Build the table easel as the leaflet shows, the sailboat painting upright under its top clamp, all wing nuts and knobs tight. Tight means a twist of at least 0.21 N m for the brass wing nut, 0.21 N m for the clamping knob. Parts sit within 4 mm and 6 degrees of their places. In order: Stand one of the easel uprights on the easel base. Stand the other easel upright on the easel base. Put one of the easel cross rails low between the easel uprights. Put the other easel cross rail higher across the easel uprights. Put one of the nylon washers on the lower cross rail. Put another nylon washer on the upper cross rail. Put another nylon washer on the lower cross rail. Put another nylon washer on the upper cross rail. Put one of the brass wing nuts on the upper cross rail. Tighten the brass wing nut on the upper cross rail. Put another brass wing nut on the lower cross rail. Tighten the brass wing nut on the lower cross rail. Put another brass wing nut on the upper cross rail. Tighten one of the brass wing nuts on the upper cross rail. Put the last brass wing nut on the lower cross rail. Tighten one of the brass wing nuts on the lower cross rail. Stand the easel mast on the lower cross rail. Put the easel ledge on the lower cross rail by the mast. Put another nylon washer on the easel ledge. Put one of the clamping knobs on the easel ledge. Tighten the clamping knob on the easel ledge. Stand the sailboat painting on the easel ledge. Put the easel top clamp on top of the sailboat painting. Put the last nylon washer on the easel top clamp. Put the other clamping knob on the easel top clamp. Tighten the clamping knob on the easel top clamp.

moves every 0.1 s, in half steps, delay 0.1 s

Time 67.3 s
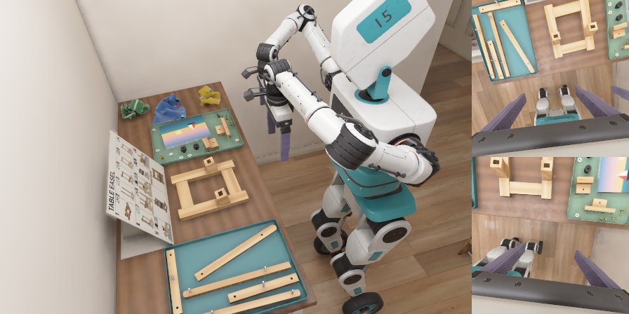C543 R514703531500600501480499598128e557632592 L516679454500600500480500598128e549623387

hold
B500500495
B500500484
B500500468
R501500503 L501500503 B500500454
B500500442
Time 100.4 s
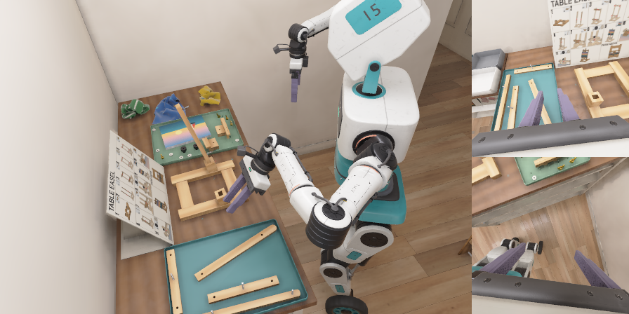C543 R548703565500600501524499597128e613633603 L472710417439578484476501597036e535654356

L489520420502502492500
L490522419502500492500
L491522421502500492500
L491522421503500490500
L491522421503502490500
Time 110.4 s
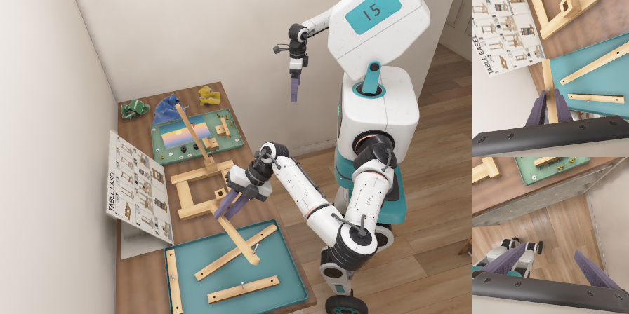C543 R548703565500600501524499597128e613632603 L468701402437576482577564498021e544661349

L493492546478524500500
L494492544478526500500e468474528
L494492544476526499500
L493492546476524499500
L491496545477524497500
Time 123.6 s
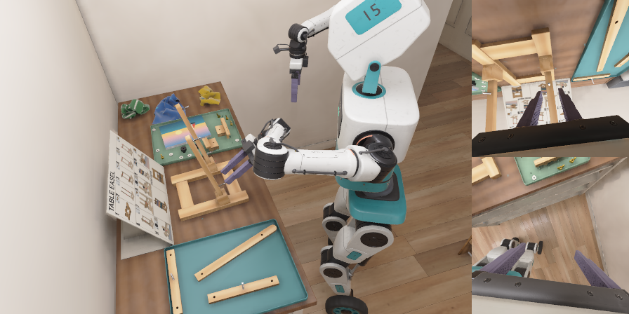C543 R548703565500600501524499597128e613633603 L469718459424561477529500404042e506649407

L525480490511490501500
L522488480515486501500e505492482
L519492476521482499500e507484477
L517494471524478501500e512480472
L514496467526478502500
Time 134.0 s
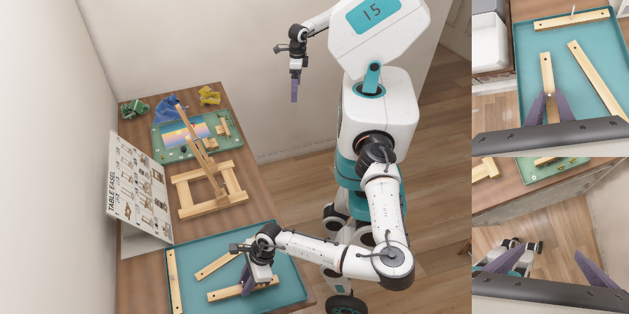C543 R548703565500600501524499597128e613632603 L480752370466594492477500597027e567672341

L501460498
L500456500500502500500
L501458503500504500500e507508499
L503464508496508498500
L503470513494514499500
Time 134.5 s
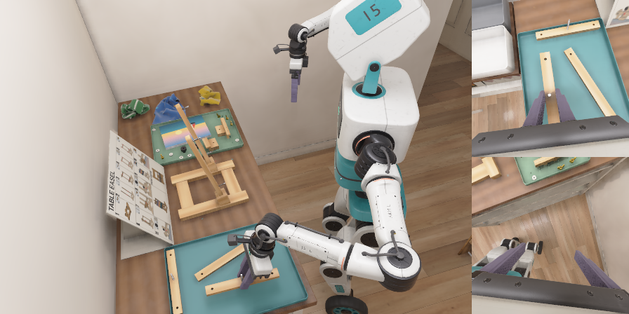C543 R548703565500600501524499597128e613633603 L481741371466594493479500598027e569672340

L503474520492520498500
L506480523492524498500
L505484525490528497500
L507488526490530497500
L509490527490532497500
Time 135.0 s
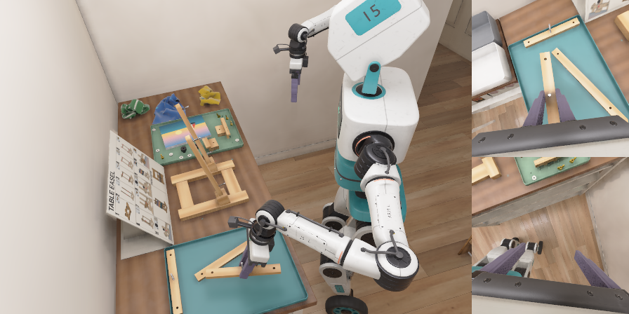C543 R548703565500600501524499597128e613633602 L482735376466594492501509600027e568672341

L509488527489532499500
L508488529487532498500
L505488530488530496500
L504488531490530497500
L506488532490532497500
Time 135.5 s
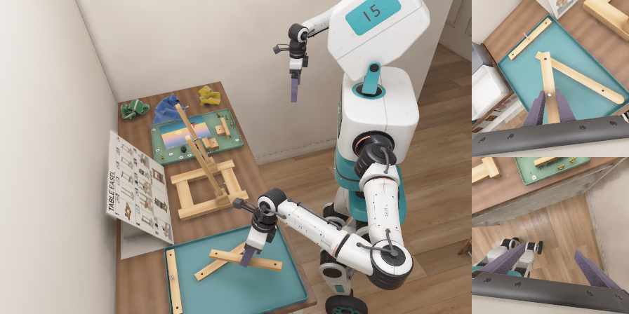C543 R548703565500600501524499597128e613633602 L484732384466594492531519593027e565671341

L507488535487532498500
L508488538487530498500
L508486538490530497500
L510486539490532497500
L511486541490532497500
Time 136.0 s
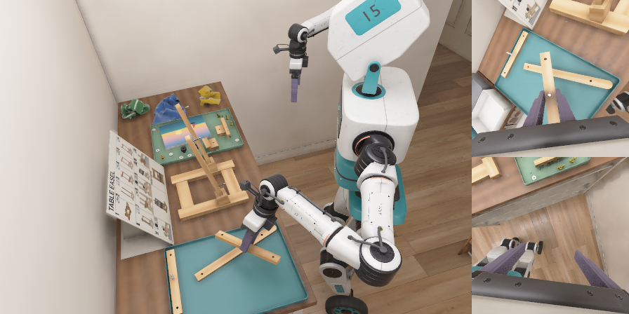C543 R548703565500600501524499597128e613633602 L486729394466594493557527578027e559670343

L509486545489532499500
L510486547489532499500e463484515
L510488552489530499500
Re500498500 L507488557489530499500e452476523
L505486561488530501500
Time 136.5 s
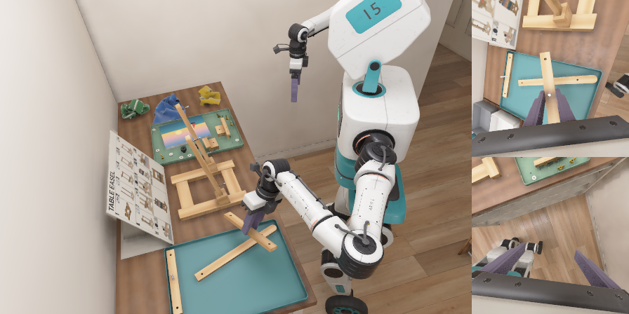C543 R548703565500600501524499597128e613632603 L488725407465594493577533554027e550667346

L503484564490530502500
L503490569490530502500
L501490572491528504500
L499490573492524507500
L497492577494522508500e442474561
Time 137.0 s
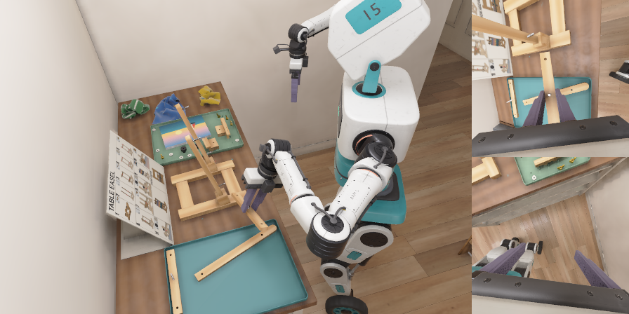C543 R548703565500600501524499597128e613632603 L489722425461592493588539528027e534661356

L492496581495520511500
L490496582495516515500
L490498582495514518500
L489500580498512521500
L488502577501510525500
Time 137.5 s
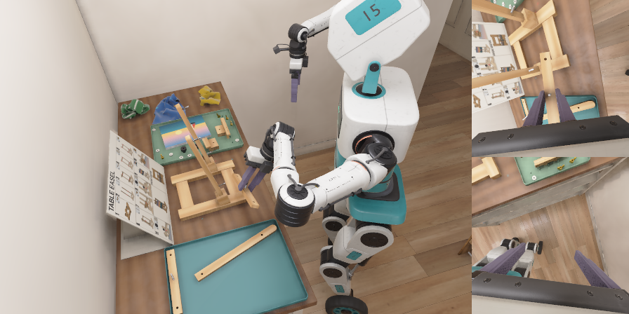C543 R548703565500600501524499597128e613632602 L486721447448585495585552511027e518655374

L485502573502510528500e464496580
L483502570501508530500
L481502564503506530500
L479504559503506530500
L480504553502506532500
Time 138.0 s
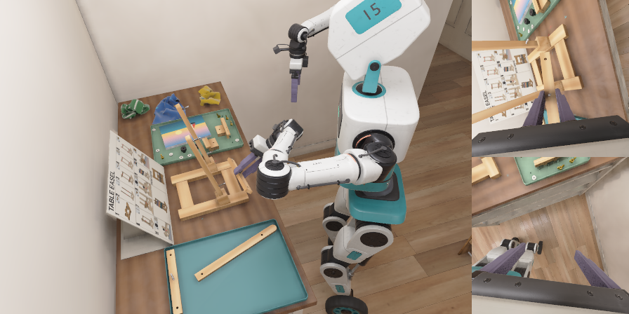C543 R548703565500600501524499597128e613632603 L481722466427568499568573506027e507656396

L483504547503504533500
L485502542505504534500
L487502538503504533500
L487502538503504533500e498520566
L488502537503504530500
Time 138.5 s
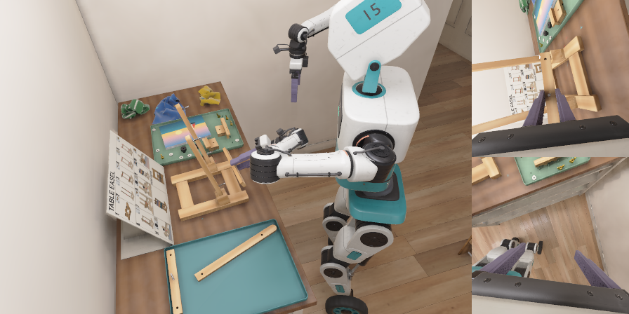C543 R548703565500600501524499597128e613632603 L476723478410542504543590506027e503662414

L486504531503504526500
L484506523503504521500
L480506512503504517500
L479506505501502512500
L481508502
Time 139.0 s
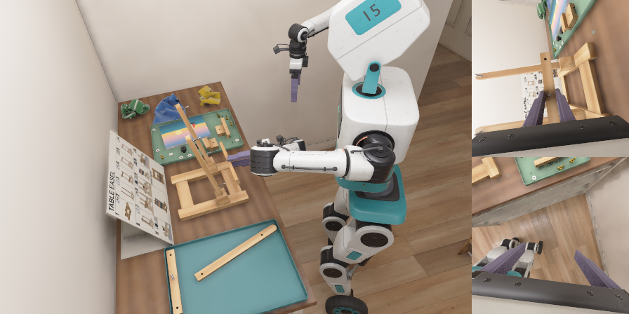C543 R548703565500600501524499597128e613633602 L471724484403522507522597507027e504668426

L482508500
L487504498500500500500
L492502498
hold
L498500499
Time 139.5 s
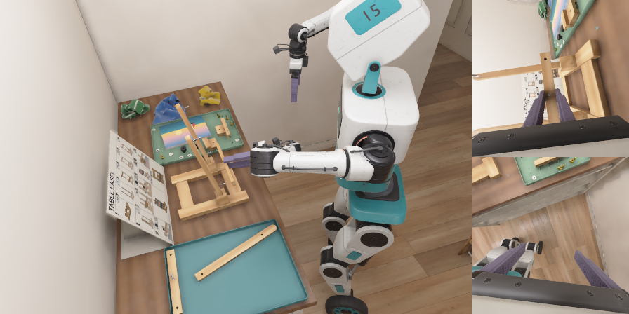C543 R548703565500600501524499597128e613633602 L468726484402520507521598506027e504669426

hold
L500500500
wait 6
L498500499
L494502499
L490502497
L488502496
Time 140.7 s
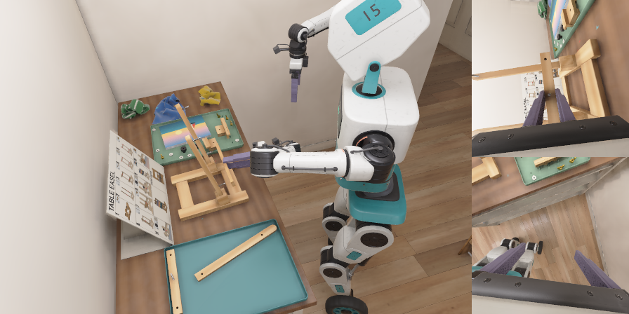C543 R548703565500600501524499597128e613633602 L467726484402521507521598506027e504669425

L487502498
L487502498
L487502498
L492502498
L495502497
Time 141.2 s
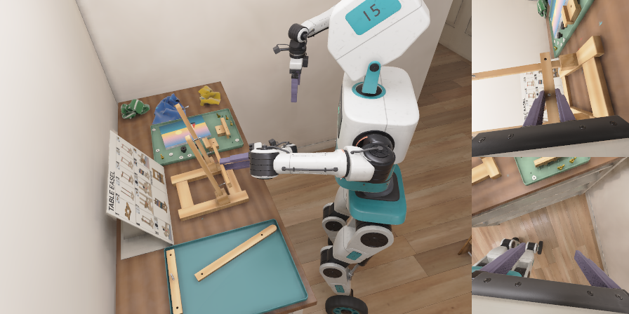C543 R548703565500600501524499597128e613633602 L464727484402521507521598506027e503669424

hold
hold
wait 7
L497500501
L496500500e501496503
L495500497
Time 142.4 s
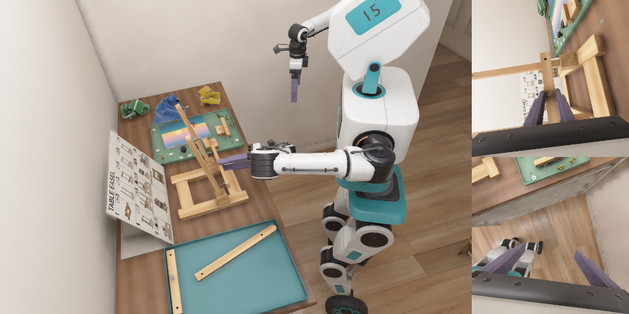C543 R548703565500600501524499597128e613633602 L463727483402521507521598506027e503669423

L495500497
L493502496
L493504496
L493504496
hold
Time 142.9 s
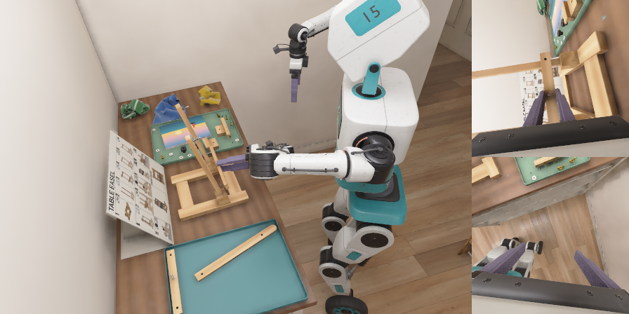C543 R548703565500600501524499597128e613633602 L461728482402521507521598506027e503668423

L498500499
hold
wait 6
L497500501
L496500500
L496502500
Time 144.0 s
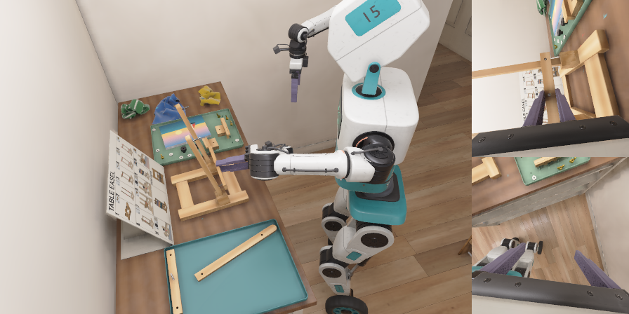C543 R548703565500600501524499597128e613633602 L460728482402521507521598506027e503668422

L494502499
L494500499
L494500499
L494500499
L492502498
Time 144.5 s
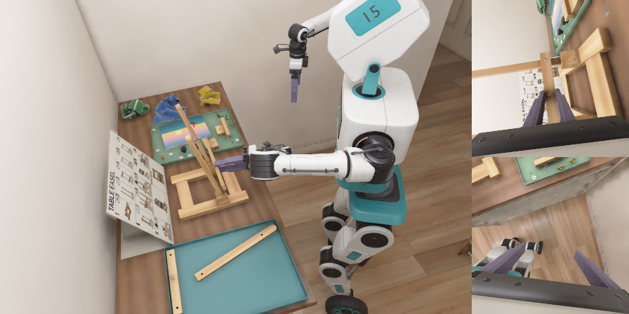C543 R548703565500600501524499597128e613633602 L459728482402521507521598506027e503668422

L492502498
L495502497
L495502497
L493502496
L495500497
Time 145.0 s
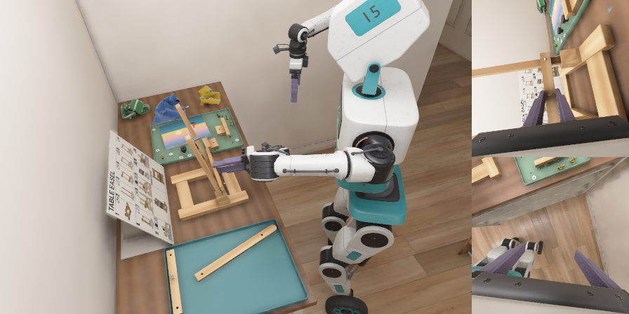C543 R548703565500600501524499597128e613633602 L457729481402521507521598506027e503668421

L496500498
hold
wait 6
L499500502
L499500502500500500506
hold
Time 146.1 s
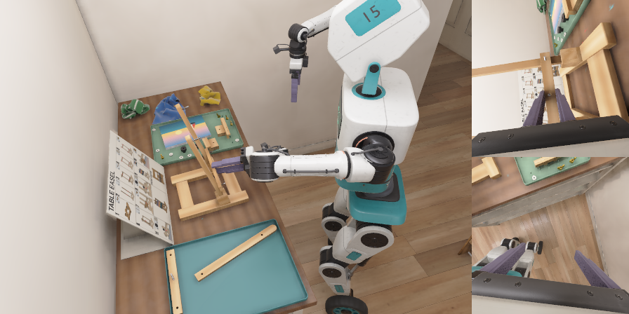C543 R548703565500600501524499597128e613633602 L456729481402521507521598506027e503668420

L498500499500500500515
hold
hold
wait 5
L505498503
L513498505
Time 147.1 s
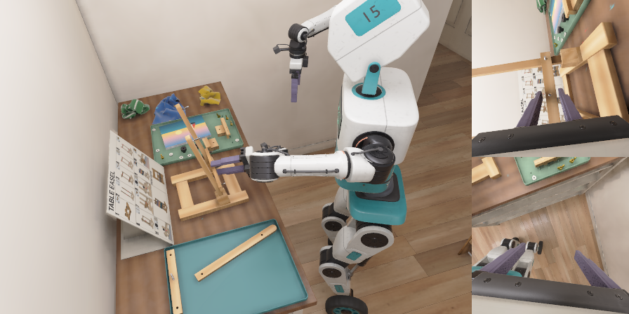C543 R548703565500600501524499597128e613633602 L456729481402520507521598506042e503668420

L523496507
L531496509
L539492511
L544490511e502500523
L542488510501500498500
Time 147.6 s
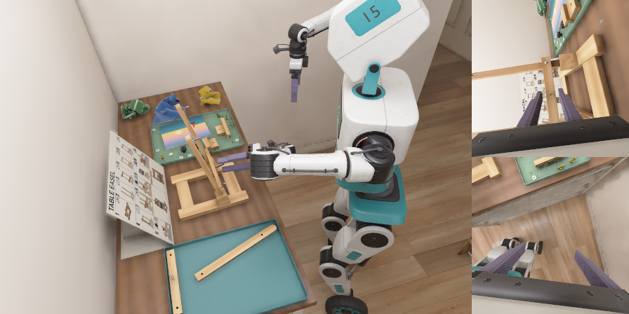C543 R548703565500600501524499597128e613633602 L464727484402521508521598506042e503669423

L539490506500500496500
L533496501500502491500
L526496493501506485500
L518498482501506476500
L514500478502508470500
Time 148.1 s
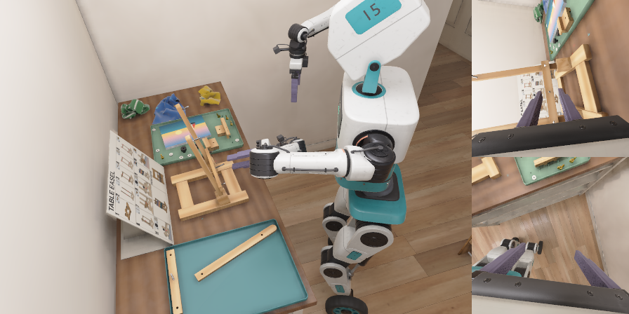C543 R548703565500600501524499597128e613632603 L473725484405530511531595506042e503667423

L511502474503508468500e504462421
L509502473503508468500
L509502473503510468500
L510500471503510468500
L512500468503508468500
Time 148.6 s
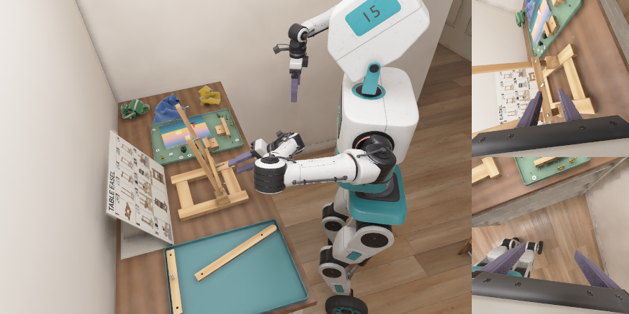C543 R548703565500600501524499597128e613633602 L476726477420556519558581505042e506658402

L513500466503508468500
L513496457504508471500e542478412
L514494446505506473500
L514490437504502475500
L512490432504500475500
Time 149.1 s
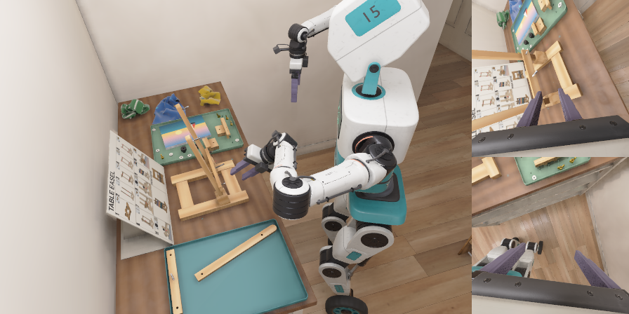C543 R548703565500600501524499597128e613633602 L480724465439575526578562503042e516653378

L512492428505498478500
L509494424505498480500
L508496421505498482500
L507496420502496483500
L502496420502496483500
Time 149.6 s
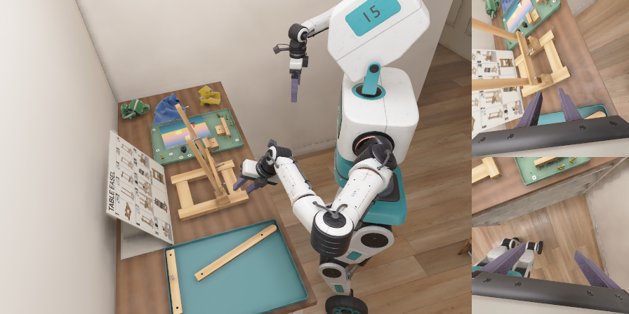C543 R548703565500600501524499597128e613633602 L484722444454584530589546507042e536658355

L500500420504496484500
L498500420504494484500
L494500423503494486500
L491504424502494487500
L487508424502494487500
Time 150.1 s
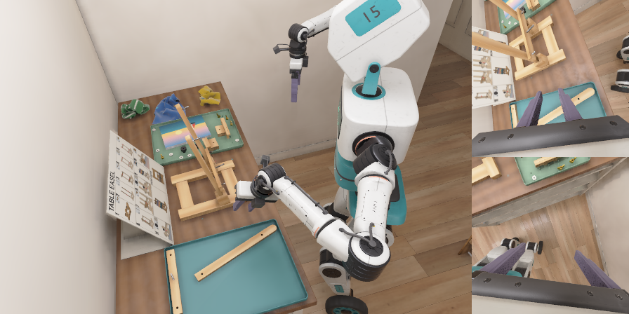C543 R548703565500600501524499597128e613633602 L483722423465588531594532513042e553667345

L483510422502494487500
L481512423502494487500
L476514423502494487500
L470514422500494487500
L467516427501492489500
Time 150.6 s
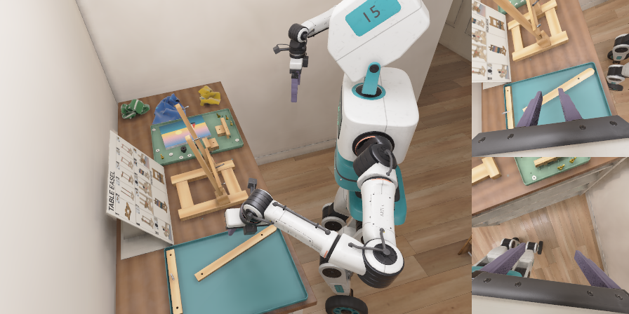C543 R548703565500600501524499597128e613633602 L479725402475591533596520519042e560671342

L465518433501492489500
L463520432501494489500
L461520431500494491500
L460522433500492491500
L458522436500492491500e461480519
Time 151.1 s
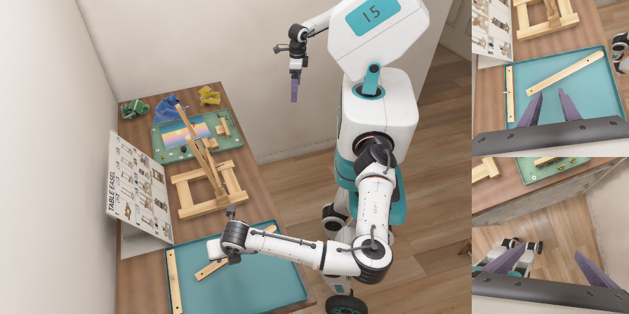C543 R548703565500600501524499597128e613633602 L469730383482593533596510525042e555669344

L459524435500494491500
L459524435499494493500
L464524442499494493500e452486529
L470518453498494495500
L475510465499494497500
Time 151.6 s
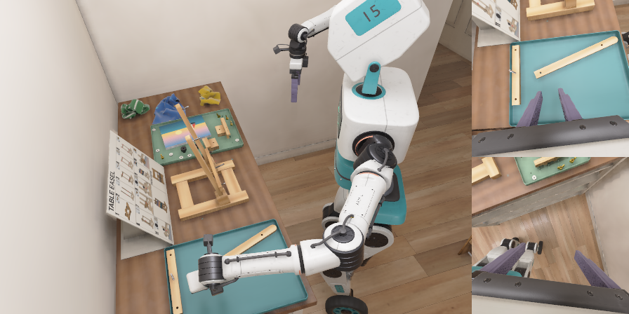C543 R548703565500600501524499597128e613633602 L459736366488594533595501530042e542665350

L485510477499496497500
L491506487
hold
hold
hold
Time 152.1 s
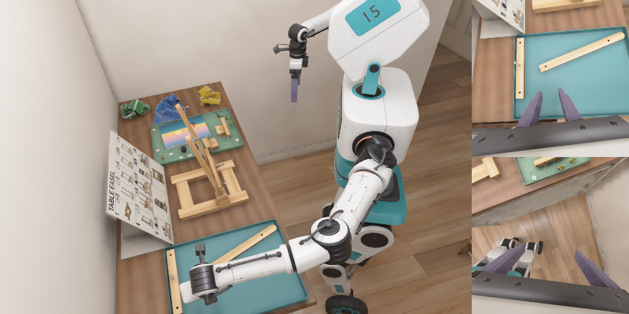C543 R548703565500600501524499597128e613633602 L456738362489594533595500532042e536664354

B501500500
B510500494
B525500485
B538499477
B544499474
L498500504 B540499477
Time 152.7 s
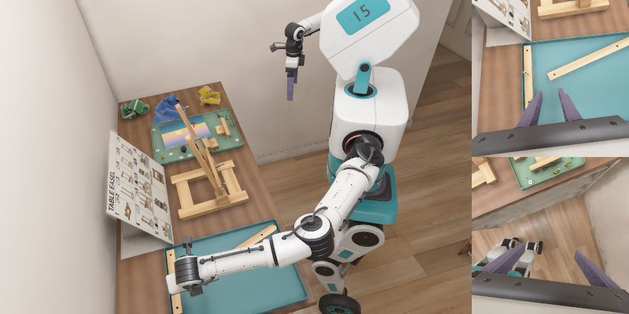C543 R543703570500600501528499596128e609633604 L443738370490594533596500529042e523664359

B527500485
L504498496
hold
hold
hold
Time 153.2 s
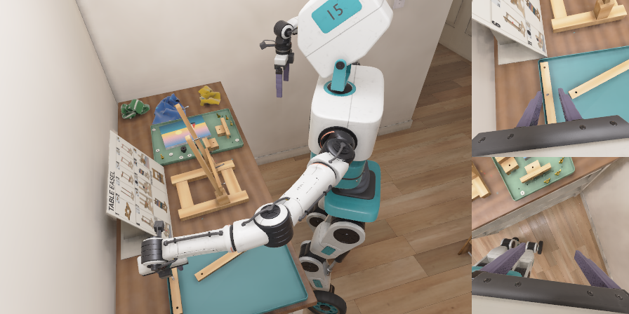C543 R536703576500600501532499595128e604633607 L427738381492594533597500524042e505664367

hold
hold
hold
hold
hold
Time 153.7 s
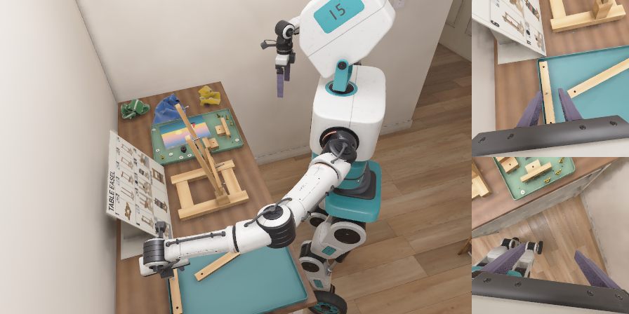C543 R536703576500600501532499595128e604633607 L427738381492594533597500524042e506664366

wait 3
L500506500
L500514500
L502522501
L502526501
L502530501
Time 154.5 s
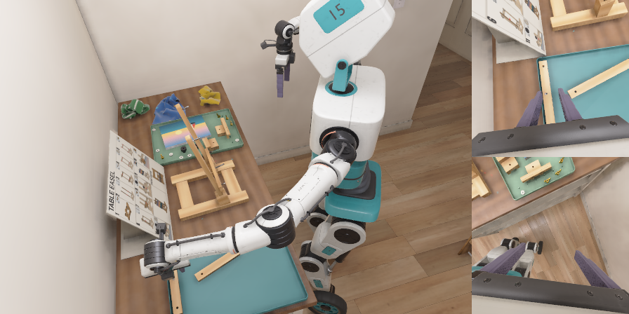C543 R536703576500600501532499595128e604633607 L427740381492594533597500524042e506665366

L500530500
L502526501
L502522501
L500522500
L498520499
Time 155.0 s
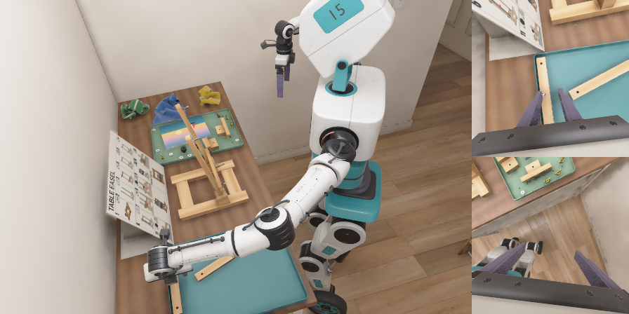C543 R536703576500600501532499595128e604633607 L428748381492594533597500524042e505668367

L500516500
L500512500
L503510499
L502506501
L506500501
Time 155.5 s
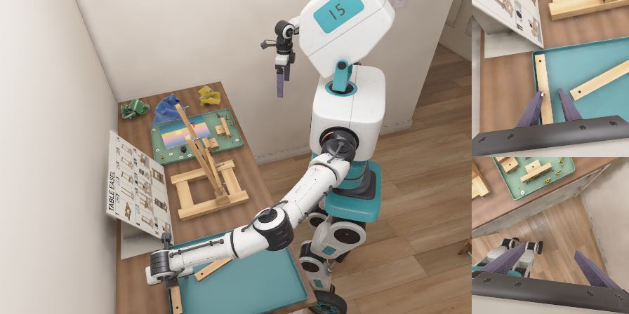C543 R536703576500600501532499595128e604633607 L428752381492594534597500524042e505669367

L510498503
L513498505
L513500505
L514500503
L513500505
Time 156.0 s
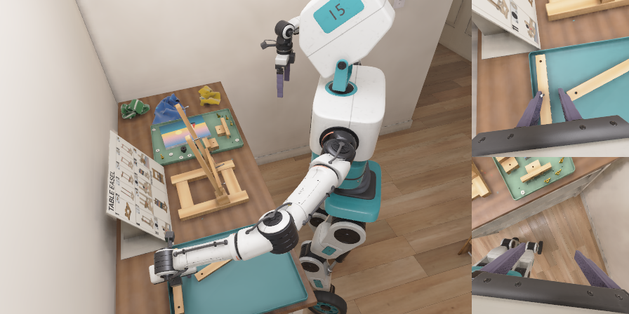C543 R536703576500600501532499595128e604633607 L430752382492594533597500524042e507669365

L512500504
L508500502
hold
hold
hold
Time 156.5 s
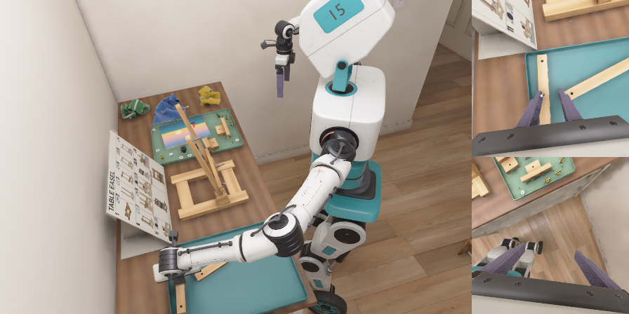C543 R536703576500600501532499595128e604633607 L433752383492594533597500524042e510669363

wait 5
L498500499500502500500
L494500499
L489498499500504500500
L486498497500506500500
L487500495500506500500
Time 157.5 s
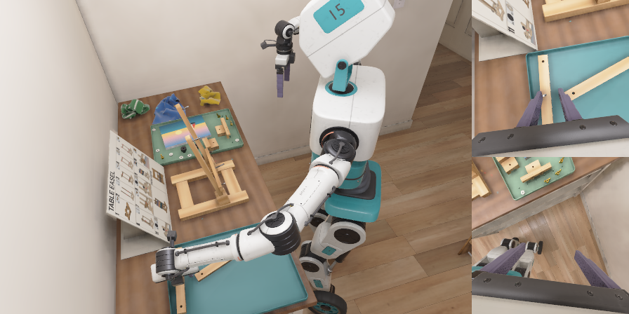C543 R536703576500600501532499595128e604633607 L431752382493594534598500521042e508669364

L488502496500506500500
L488502496500506500500
L490500497
L496506500500502500500
L500510500
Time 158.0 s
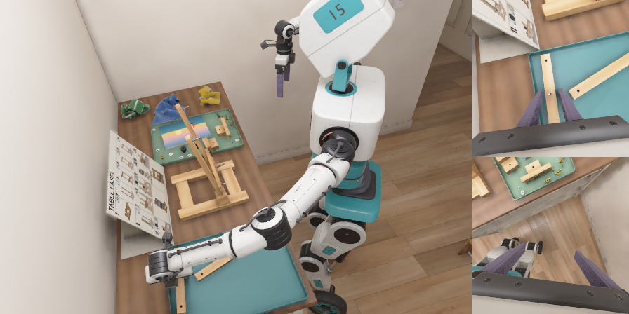C543 R536703576500600501532499595128e604633607 L428752382495594534599500517042e503669368

L500514500
L499514502
L499512502
L500508500
Le497494501
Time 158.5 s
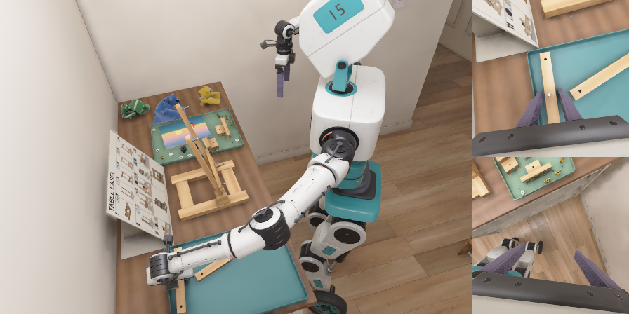C543 R536703576500600501532499595128e604633607 L428755382495594535599500517042e503671369

hold
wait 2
L501504498500500500460
L501504498500500500460
L501504498498500499460
hold
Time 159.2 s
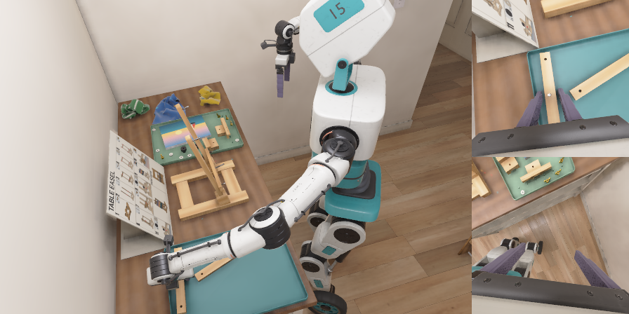C543 R536703576500600501532499595128e604633607 L428755382494594535599500517042e502670369

L500504500500500500490
L500504500500500500490
L500504500500500500490
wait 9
L497498501
L497492501
L499480502
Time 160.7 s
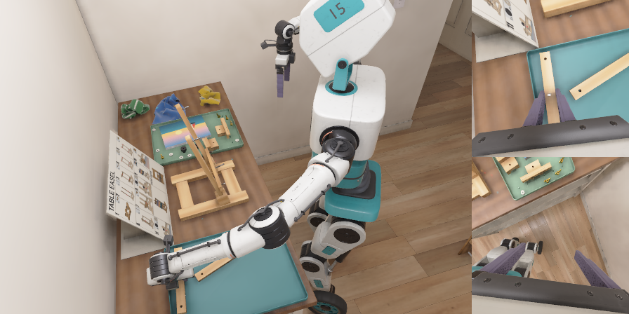C543 R536703576500600501532499595128e604633607 L428755382495594534599499517027e502670369

L500472500
L500464500
L503458499
L504454500
L508452502501500503500
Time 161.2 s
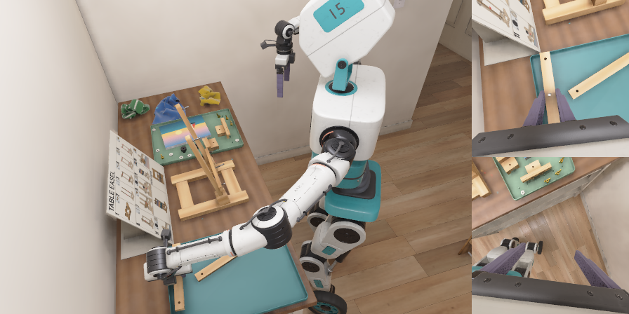C543 R536703576500600501532499595128e604633607 L428747382494594534599500517027e504667368

L516452504500502504500
L527452505502504505500
L535452506504504506500
L544452506504506509500
L551450506504506511500
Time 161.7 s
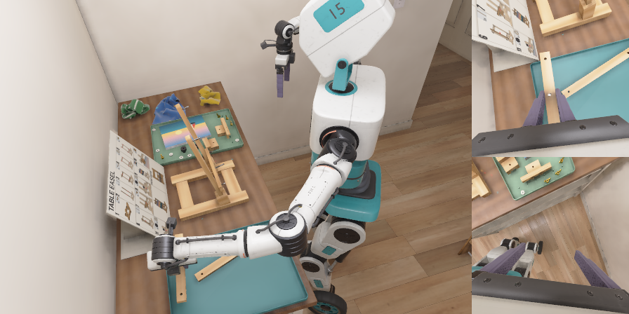C543 R536703576500600501532499595128e604633607 L433734383491593535599504515027e514666360

L555446506504506511500
L557446507505508512500e565536473
L557450507505508512500
L559448507505508512500e555542485
L559444512505508512500
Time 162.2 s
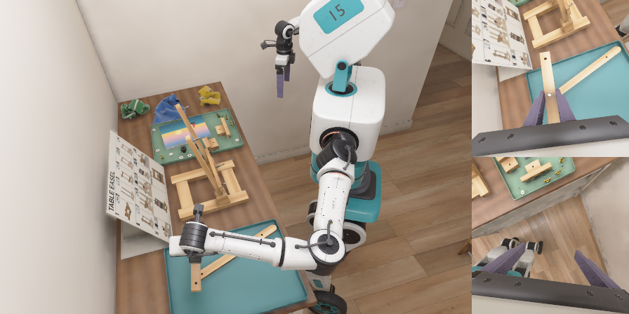C543 R536703576500600501532499595128e604633607 L448720384482590538598516509027e534674351

L558448514504508511500
L559452512504508509500
L558452509506508510500
L558450505505508512500e533534501
L555450506504508511500
